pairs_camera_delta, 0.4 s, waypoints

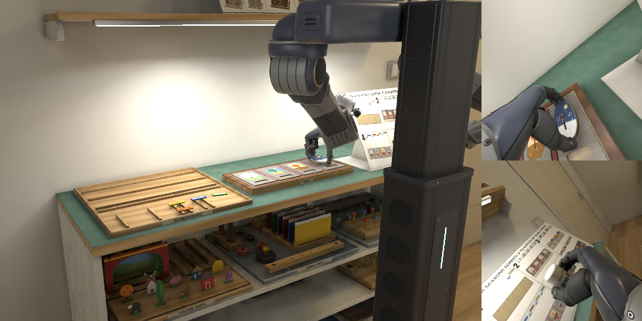R 635 -121 1605, -68 -3 73, 72 -20 66, 32, tips 15 22 124, 23 69 125, 6 70 125, -10 42 57, -22 41 53. L 288 -10 1671, 1 96 27, 56 22 -80, 75, tips 15 0 124, 24 -89 125, 6 -90 125, -10 -42 58, -21 -41 52. Base. Camera 1337, -1 -96 -28

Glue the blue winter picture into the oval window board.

R: position x=+0 y=+0 z=+0 grip=-15 thumb thumb_x=+1 thumb_y=+7 thumb_z=-1 index index_x=-1 index_y=-4 index_z=+0 middle middle_x=+0 middle_y=-3 middle_z=-1 ring ring_x=+0 ring_y=+0 ring_z=+0 little little_x=+0 little_y=+0 little_z=+0 | L: position x=+0 y=+0 z=+0 grip=+6 thumb thumb_x=+0 thumb_y=+4 thumb_z=+0 index index_x=+0 index_y=-3 index_z=+0 middle middle_x=+0 middle_y=-3 middle_z=+0 ring ring_x=+0 ring_y=+1 ring_z=+0 little little_x=+1 little_y=+0 little_z=+1 | base forward=+0 left=+0 turn_left=+0.0
